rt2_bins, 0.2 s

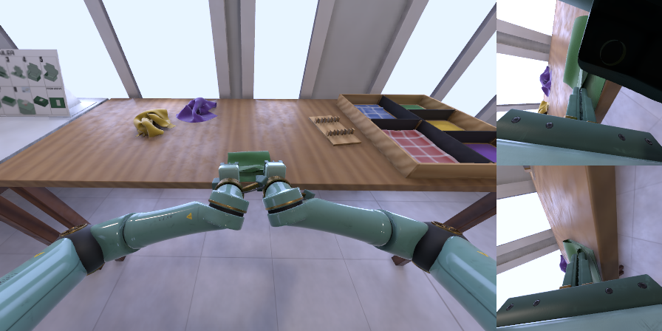R 637 -60 19, 91 6 -40, -40 2 -92, 2. L 630 48 17, 92 3 -40, -40 -5 -92, 2. Base. Head 0 42. Camera 254 0 384, 74 0 -67, 0 -100 0

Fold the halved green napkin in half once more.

0 128 129 127 128 128 128 255 128 128 128 128 128 128 255 128 128 128 128 128
